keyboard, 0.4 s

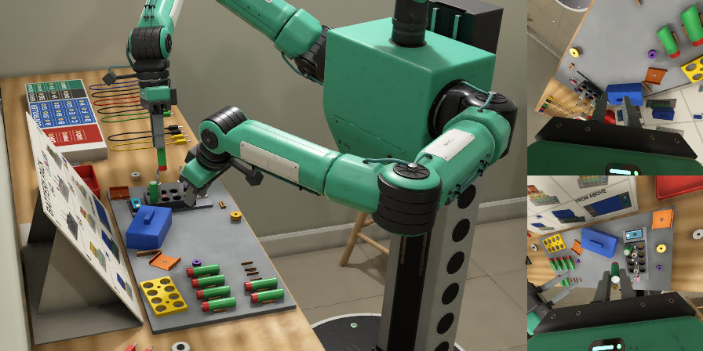R -203 733 1545, 9 96 -27, -30 29 91, 17. L -113 781 1400, -29 88 39, -58 16 -80, 27. Camera 1767, 1 46 89, 100 -3 0

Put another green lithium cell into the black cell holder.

R> a20 r6 w13 i13 j4 x17 L> d10 f10 s23 k4 q13 l7
